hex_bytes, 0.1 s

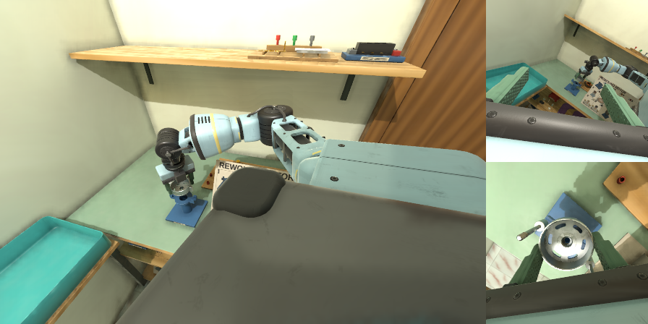R -232 480 456, -10 98 14, 80 -1 59, 73. L -370 160 -279, -17 7 98, 96 -21 18, 110. Base. Head -61 39. Camera 630, 0 63 78, 100 0 0

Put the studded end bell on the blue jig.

7F67F58008008008006D6800800800800800800000800800800800800
